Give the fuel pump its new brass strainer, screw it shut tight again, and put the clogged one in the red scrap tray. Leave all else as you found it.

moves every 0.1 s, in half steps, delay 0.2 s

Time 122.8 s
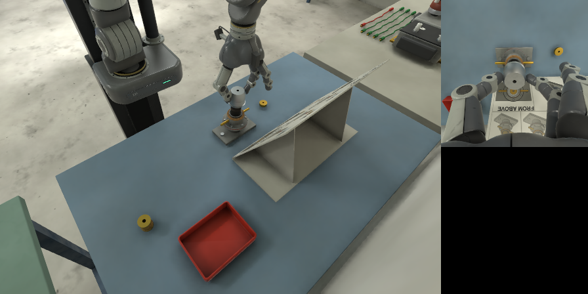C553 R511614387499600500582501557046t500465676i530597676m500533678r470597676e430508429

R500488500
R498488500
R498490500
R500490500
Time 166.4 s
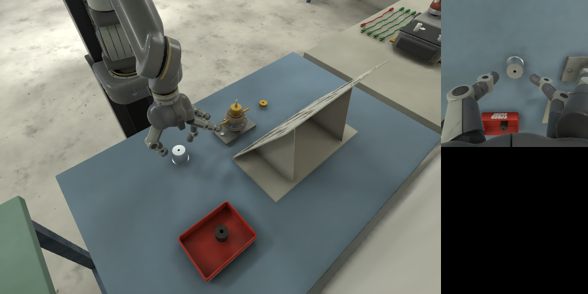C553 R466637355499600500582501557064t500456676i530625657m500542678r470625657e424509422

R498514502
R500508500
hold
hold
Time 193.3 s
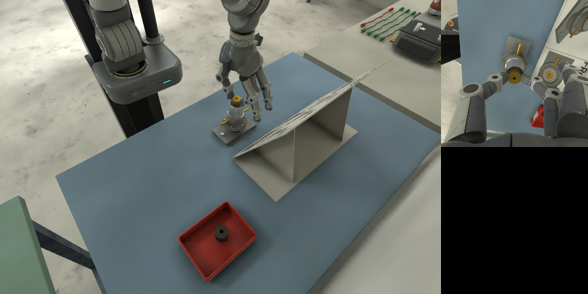C553 R511619387499600501571501430023t500476676i530595676m500522677r470594676e431509427

R500500500500598498500
R500498500500598500500
R502500500500596500500
R502500500500598500500
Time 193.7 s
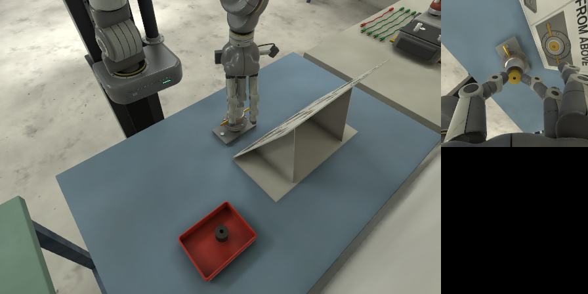C553 R511619387500600501504501400023t500476676i530595676m500522677r470594676e431509427

R502498500500598500500
R502500500500596500500
R502498500498596500500
R500498498498598500500
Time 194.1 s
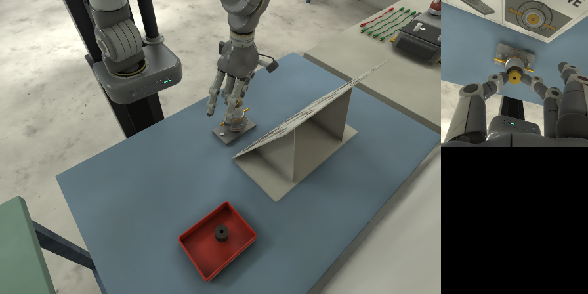C553 R512619387500600501442501419023t500476676i530595676m500522677r470594676e432509428

R500500500500598500500
R500500500500596500500
R500500500500582500500
R500500500500564500500
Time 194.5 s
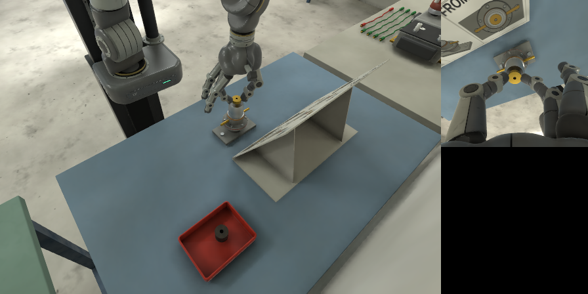C553 R512619386501600500401501489023t500476676i530595676m500523677r470594676e432509428

R500500500500538500500
R500500500500514500500
hold
hold
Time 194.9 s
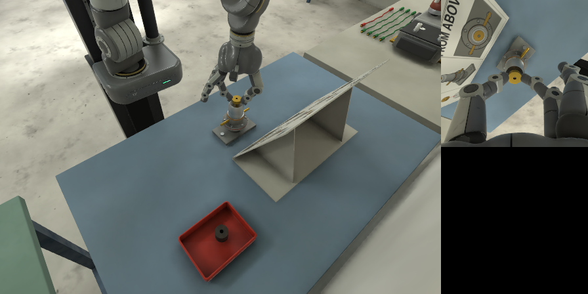C553 R512619386501600500405501530023t500476676i530595676m500523677r470594676e432509429

Rt500505499m500492498
Rt500501500m500498500
Rt500499500m500501500
Rt500498500m500502500
Rt500496500m500503500
Rt500494500i500504498m500505500r500504498
Ri500515492m500505500r500515493
Ri500520489m500502500r500522488
Ri500520488m500501500r500520488
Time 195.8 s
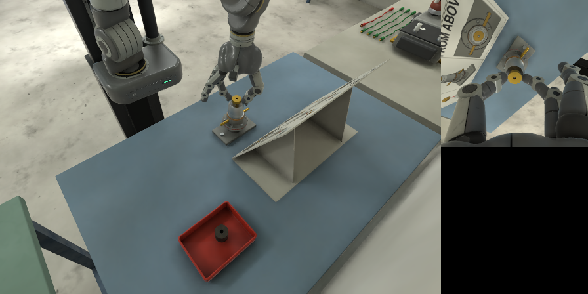C553 R512619386501600500405501530029t500473676i530595676m500526678r470594676e432509429

Ri500516488r500516489
Ri500511492r500510492
Ri500507494r500507494
R500500500500494500500
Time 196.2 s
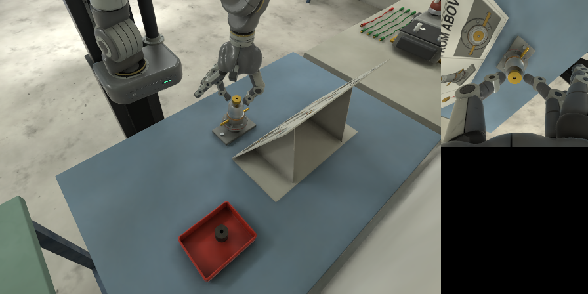C553 R512619386501600500405501530037t500469676i530617663m500529678r470617663e432509429

R500498500500474500500
R500498500500450500500r500501499
R498500500500426500500
R498502500500410500500
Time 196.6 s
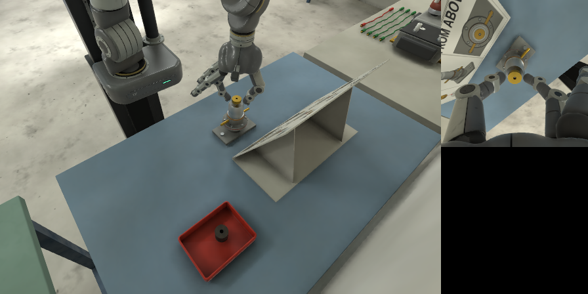C553 R512619386501600500402501521037t500469676i530624657m500529678r470624657e432509429

R500500500500404500500
R502500500500402500500
R500500500500404500500
R500500500500404500500
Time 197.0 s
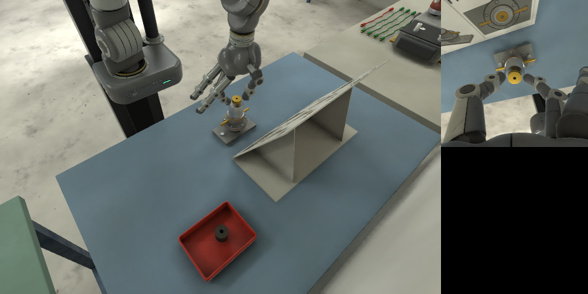C553 R512619387500600500409501458037t500469676i530624657m500529678r470624657e432509428

R500500500500402500500
R500500500500402500500
R498500500500404500500
R498498500500404500500
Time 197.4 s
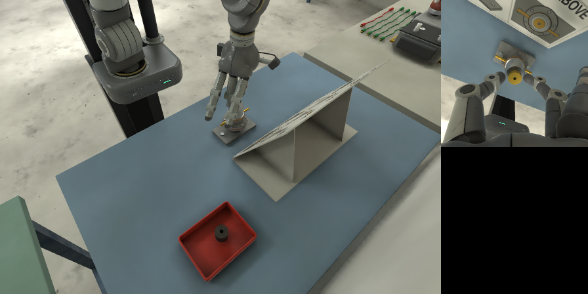C553 R512619387500600500463500407037t500469676i530624657m500529678r470624657e432509428

R500498500500404500500
R502500500500402500500
R500500500500402500500
R498500500500404500500
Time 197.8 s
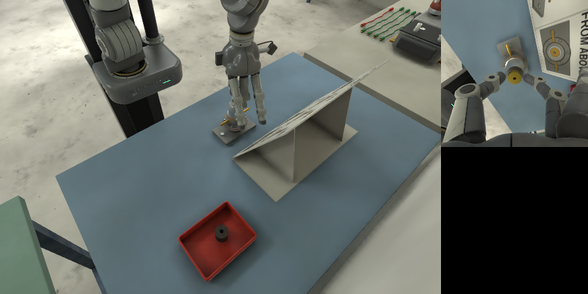C553 R511619387500600500527500404037t500469676i530624657m500529678r470624657e431509428

R498500500500404502500
R500500498500404502500
R500500498500402500500
R498500500500402500500
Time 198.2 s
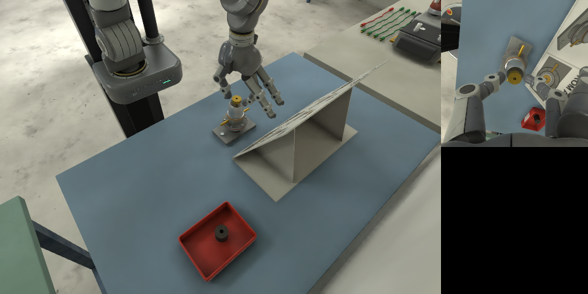C553 R511619387499600500590501457037t500469676i530624657m500529678r470624657e431509427

R498498500500404500500
R500500500500404500500
R500500500500404500500
R500500500500402502500
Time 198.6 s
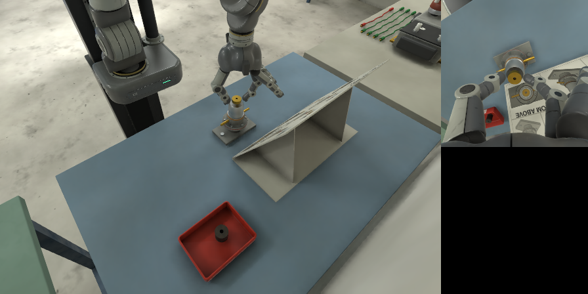C553 R510619387500600500595501530037t500469676i530624657m500529678r470624657e430509427

R502500498500402502500
R502502498500404500500
R500500500500404500500
R498500502500402500500
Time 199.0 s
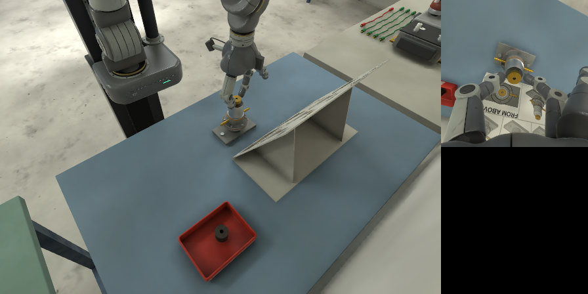C553 R511619386499600499557501582037t500469676i530624657m500529678r470624657e431509426

R500500502500406500500
R500500500500422500500
R500500500500442500500
R500500500500468500500
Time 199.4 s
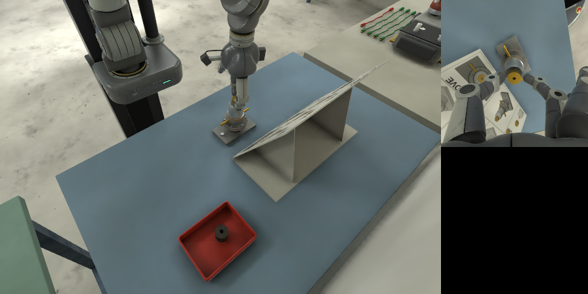C553 R511619386500600499477501597037t500469676i530624657m500529678r470624657e430509425

R500500500500490500500
hold
hold
Rt500506499m500495500
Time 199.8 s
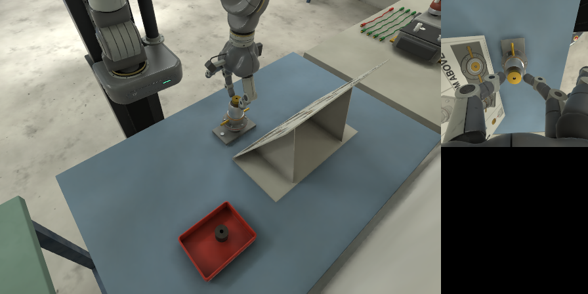C553 R511619386500600499450501587037t500469676i530624657m500529678r470624657e430509425

hold
Rt500506500
Rt500505500m500495500
Rt500505500m500495500
Rt500499500m500495500
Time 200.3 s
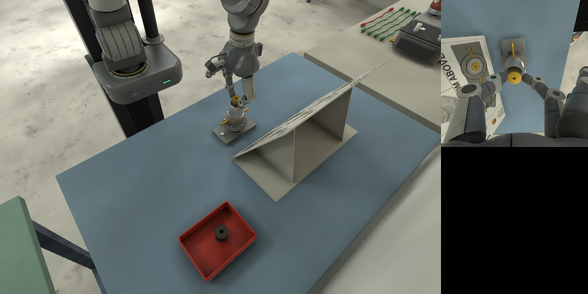C553 R511619386500600499451501587029t500473676i530624657m500525678r470624657e430509425

Rt500502499m500497499r500499501
Rt500505498i500494505m500493497r500494505
Ri500493506r500493506
Rt500507498i500493506r500492506
Ri500492506m500493498r500492506
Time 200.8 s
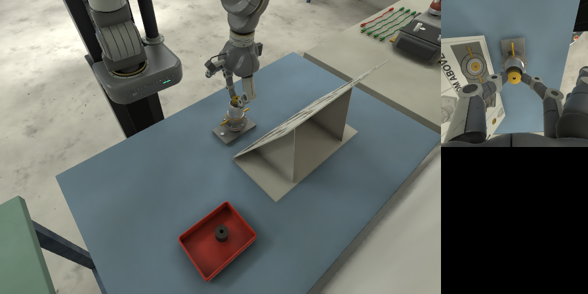C553 R511619386500600499451501587025t500475676i530624658m500522678r470623658e430509425

Ri500492506r500492506
Ri500492506r500492505
R498498500500510500500i500492505r500492505
R498498500500530500500i500494504r500492505
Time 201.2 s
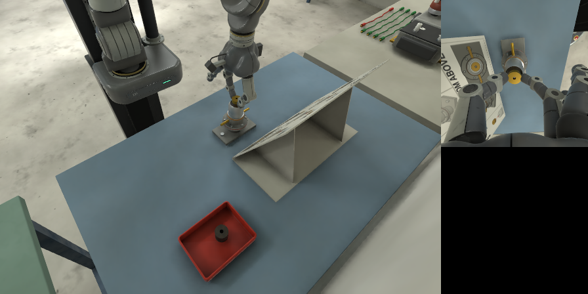C553 R511619386500600499451501587024t500476676i530614666m500522678r470614666e430509425

R500500500500554500500r500493504
R500500500500578500500i500496502r500494504
R498498500500594500500
R500498500500598500500
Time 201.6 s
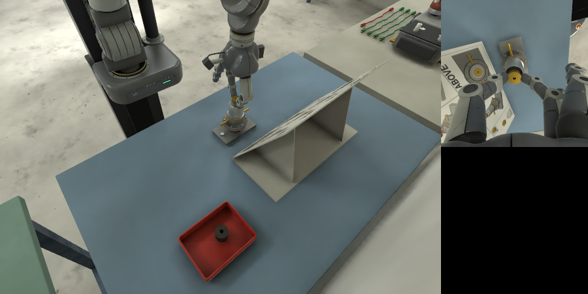C553 R511619386500600499465501594024t500476676i530607671m500522678r470605671e430509425

R500500500500598500500t500505499i500497501
R500500500500596500500
R500498502500598500500
R500500502500598500500
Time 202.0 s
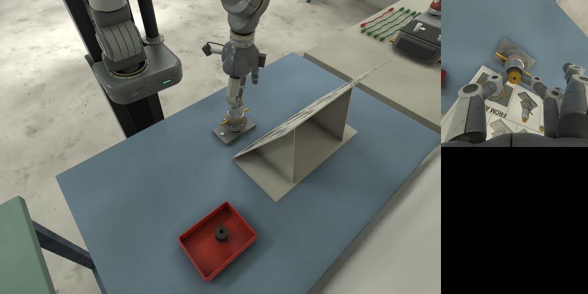C553 R511619386500600499543501590024t500476676i530602673m500522678r470601674e431509426

R500500500500596500500
R500498502500596500500
R500500502500598500500
R500500502500598500500
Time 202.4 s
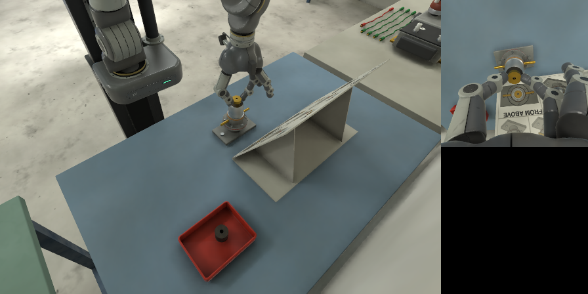C553 R511619386499600500593501536024t500475676i530601673m500522678r470601674e431509426

R500498502500598498500
R500500502500596498500
R500500502500596500500
R502500502500598500500
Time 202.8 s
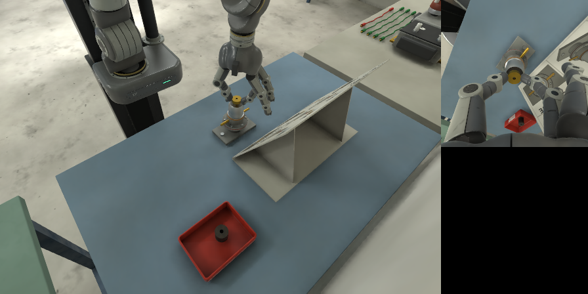C553 R511619387499600500593501462024t500475676i530601673m500522678r470601674e431509427

R502498502500598500500
R502498502500596500500
R502500500500598500500
R502500500500598498500
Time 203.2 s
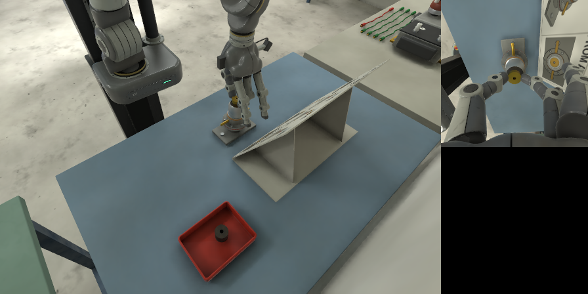C553 R511619387499600501542501409024t500476676i530601673m500523678r470601674e432509428

R502500500500596498500
R500498500500598500500
R502500500500598500500
R500500500500598500500
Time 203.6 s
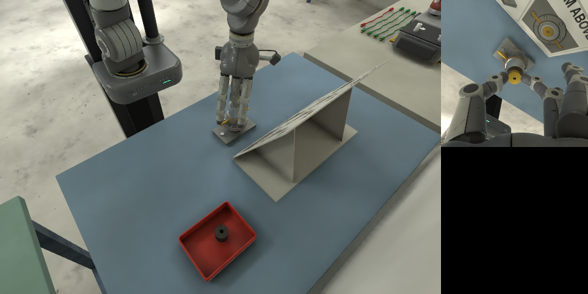C553 R511619387500600501469501405024t500476676i530601673m500523678r470601674e432509428

R500498500500596500500
R502500500500596500500
R502500500498598500500
R500498500498594500500
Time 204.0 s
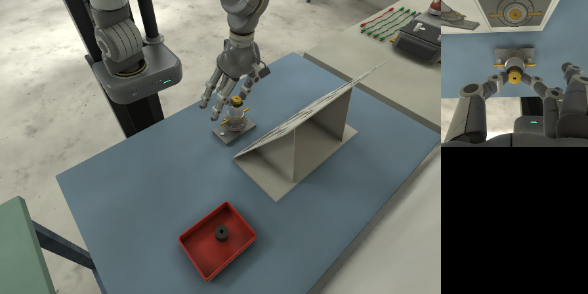C553 R512619387501600501412501452024t500476676i530601673m500523678r470601674e432509429

R500500500500576500500
R500500500500554500500
R500500500500526500500
hold
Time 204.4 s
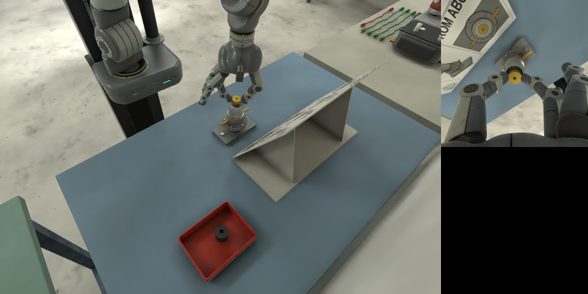C553 R512619386501600500402501518024t500476676i530601673m500523678r470601674e432509429

R500500500500500500500
hold
Rt500504499m500494498
Rt500501500m500498500
Rt500499500m500501500
Rt500497500m500502500
Rt500496500m500503500
Rt500495500i500502499m500504500r500502499
Rt500495500i500512493m500505500r500512492
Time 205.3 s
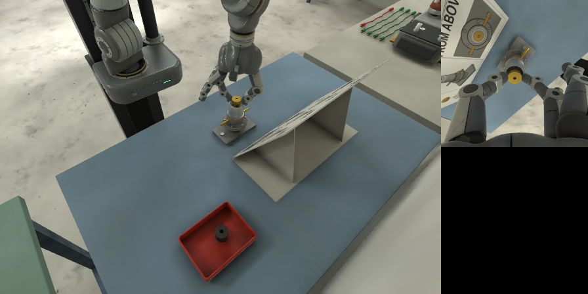C553 R512619386501600500405501530027t500474676i530601673m500525678r470601674e432509429

Ri500518489m500503500r500516490
Ri500518488r500516489
Ri500513490r500513490
Ri500508494r500509493
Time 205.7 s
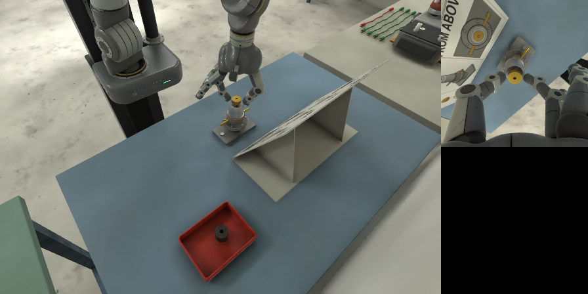C553 R512620386501600500405501530037t500469676i530614666m500529679r470613667e432509429

hold
R500498500500496500500r500504497
R500498500500476500500i500501499
R498500500500452500500
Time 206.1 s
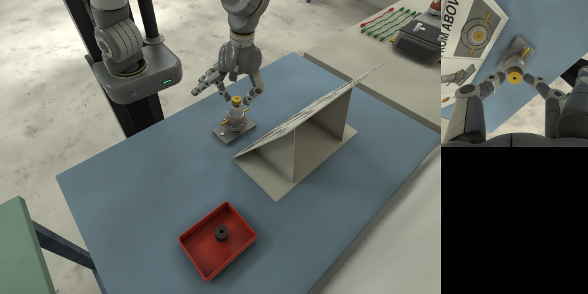C553 R512619386501600500404501529037t500469676i530624658m500529679r470624658e432509429

R498502498500428500500
R500500500500410500500
R500500500500404500500
R500500500500404500500
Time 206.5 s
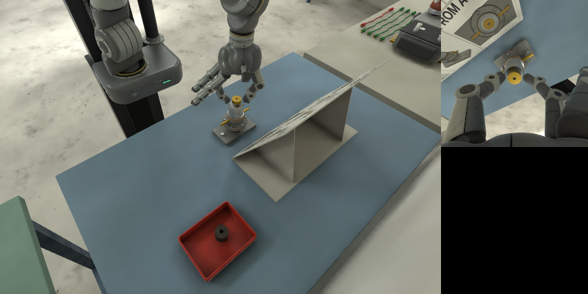C553 R511619386501600500400501495037t500469676i530624657m500529679r470624658e432509429

R500500500500404500500
R500500500500402500500
R500500498500402500500
R500498500500404500500
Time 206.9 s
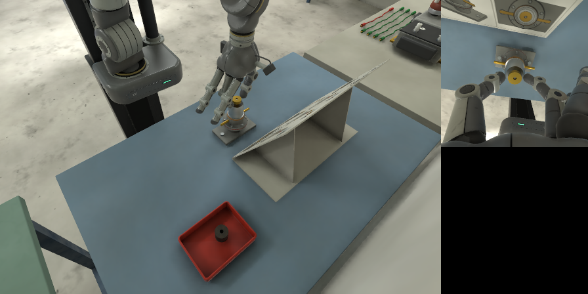C553 R512620387501600500437501423037t500469676i530625657m500529679r470624658e432509429

R500498500500404500500
R498500500500402500500
R500500500500402502500e498500490
R500500500500404502500
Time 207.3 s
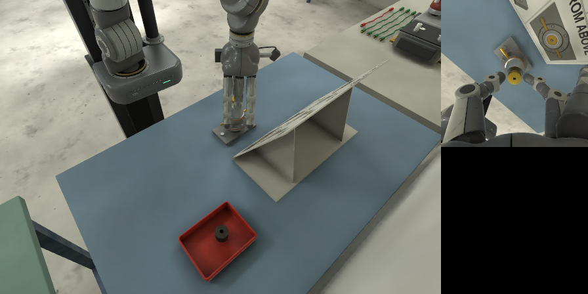C553 R511619387500600500507500400037t500469676i530625657m500529679r470624658e431509428

R500500498500404500500
R498500500500402500500
R498500500500404500500
R500500500500404500500
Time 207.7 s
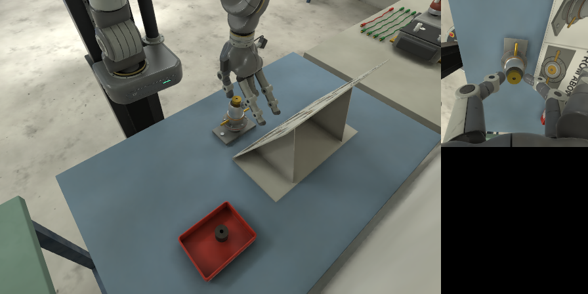C553 R511619387500600500573500432037t500469676i530625657m500529679r470624658e431509427

R500500500500402500500
R500500500500402500500
R500500500500404502500
R500500500500404502500
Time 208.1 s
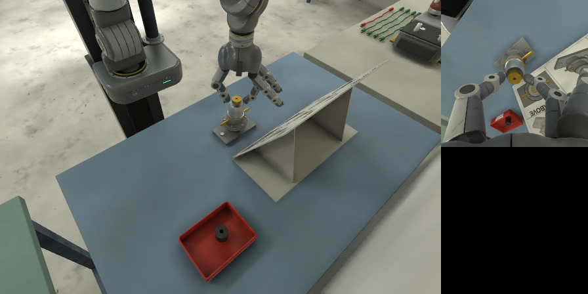C553 R511620387500600500600500491037t500469676i530625657m500529679r470624658e431509427

R500500500500404500500
R500500500500404500500
R500500500500404500500
R502500500500402500500
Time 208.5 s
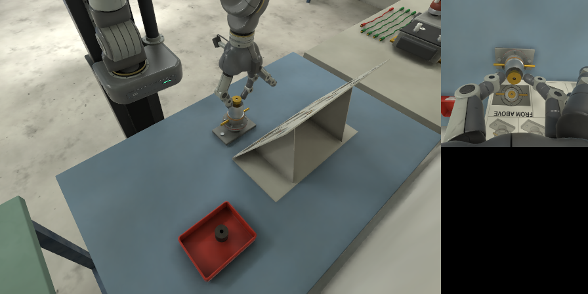C553 R511620387499600499579501562037t500469676i530625657m500529679r470624658e430509426

R500500500500402500500
R500498500500404500500
R500500500500406500500
R500500500500420500500
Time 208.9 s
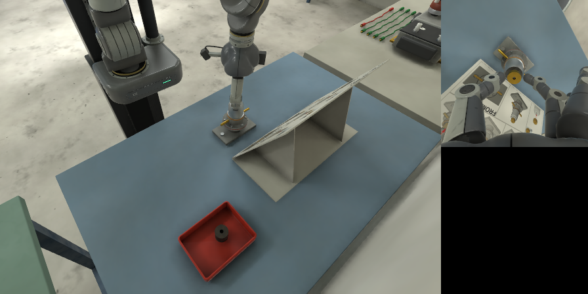C553 R511620386500600499506501600037t500469676i530625657m500529679r470624658e430509425

R500500500500440500500
R500500500500464500500
hold
hold
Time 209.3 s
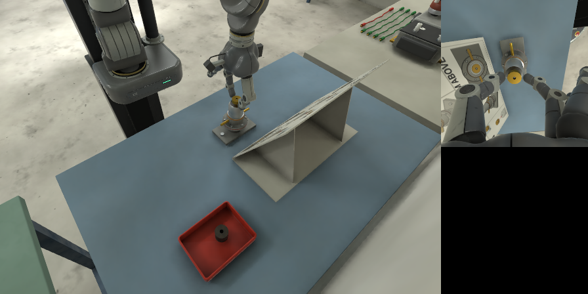C553 R511620386501600499453501588037t500469676i530625657m500529679r470624658e430509425

Rt500504500m500496500
Rt500506500m500494500
hold
Rt500506500m500494500
Rt500506500m500494500
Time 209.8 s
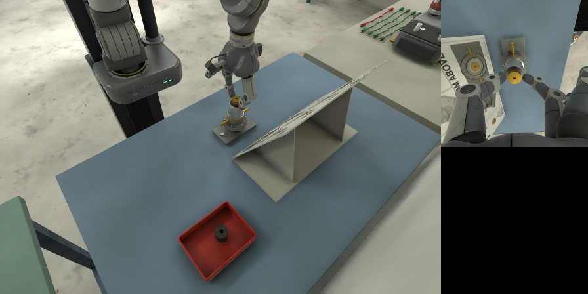C553 R511620386501600499451501587034t500470676i530625657m500528679r470624658e430509425

Rt500502499m500498499
Rt500504498i500498502m500494497r500499500
Rt500505497i500493506m500491496r500496504
Rr500493506
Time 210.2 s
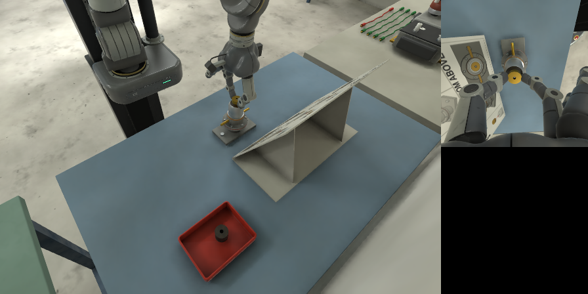C553 R511620386501600499451501587025t500475677i530625657m500523679r470624658e430509425

Ri500492506m500492498r500493505
Ri500492506r500493505
Ri500492506r500495504
Ri500492505r500493505
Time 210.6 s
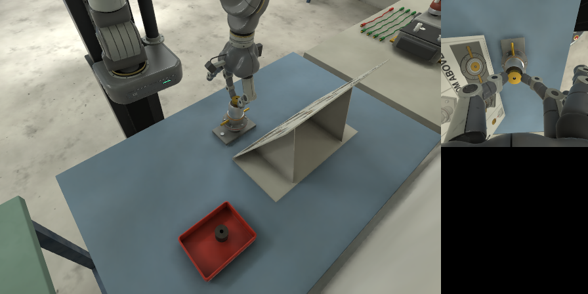C553 R511620386501600499451501587024t500475676i530617663m500522678r470615665e430509425

Rt500506499i500492505
R500498500500518500500i500493504r500498501
R500498498500540500500i500493504r500499500
R498498498500566500500i500494503r500499501
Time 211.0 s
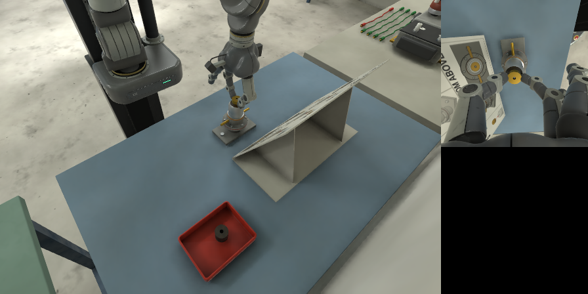C553 R511620386501600500452501588024t500475676i530607670m500522678r470608670e430509425

R498498500500586500500r500496502
R498500500500596500500
R498500500500598500500t500505498r500500499
R500498500500596500500r500498501
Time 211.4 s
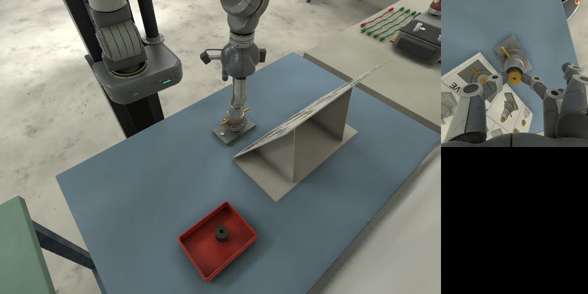C553 R511620386500600499505501600024t500476676i530601673m500522678r470606671e430509425

R500498502500596500500r500496502
R498500502500598500500
R498500502500598500500
R500498500500598500500
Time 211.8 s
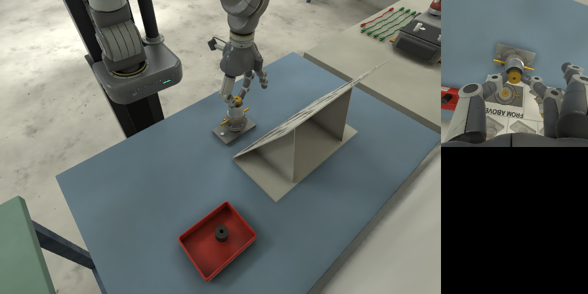C553 R511620386500600499572501569024t500475676i530600673m500522678r470603672e431509426

R500498500500598500500
R500498502500596500500
R500498502500596500500
R500498502500598500500
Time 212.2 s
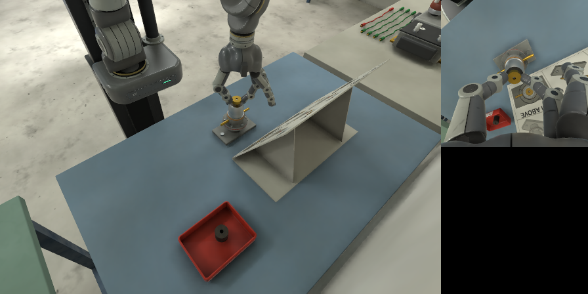C553 R511620387499600500600501501024t500475676i530600673m500522678r470601673e431509426

R500498502500598500500
R500498502500596500500
R500498502500598498500
R500498502500598498500
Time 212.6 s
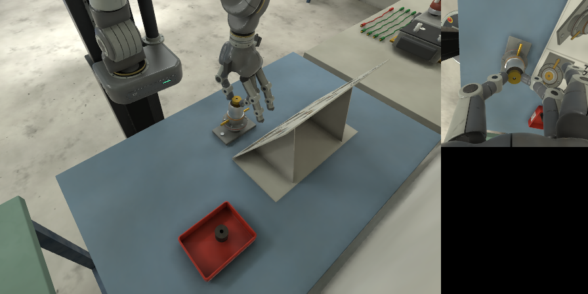C553 R511620387499600500574501432024t500475676i530600673m500522678r470601673e431509427

R502498502500596500500
R502498500500596500500
R502498502500598500500
R500498502500598498500
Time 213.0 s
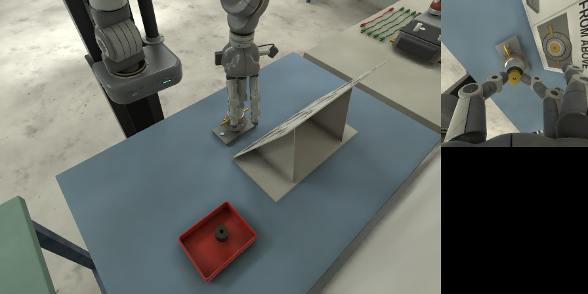C553 R511620387500600501508501400024t500475676i530600673m500522678r470601673e431509427

R502498500500598498500
R502498500500598500500
R502498500500596500500
R500498500500596500500
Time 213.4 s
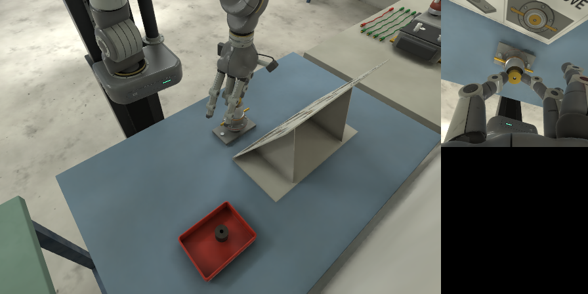C553 R511620387501600500437501422024t500476676i530600673m500522679r470601673e432509428

R500498500500598500500
R500498500500598500500
R500498500500586500500
R500498500500568500500
